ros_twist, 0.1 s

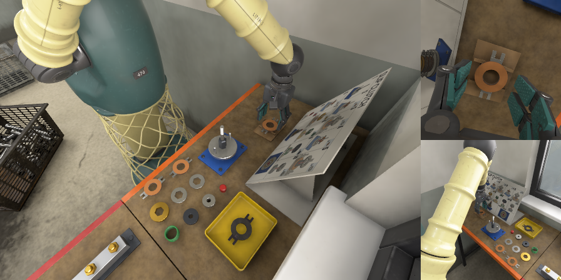R 658 229 57, 0 0 -100, -100 -5 0, 70. Base. Camera 874 -261 588, -47 40 -79, 71 70 -7

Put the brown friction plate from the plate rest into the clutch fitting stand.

twist: {linear: {x: -0.001, y: -0.004, z: -0.052}, angular: {x: 0.00, y: 0.00, z: 0.00}}
gripper: {position: 0.071}
cmd_vel: {linear: {x: 0.000, y: 0.000}, angular: {z: 0.00}}
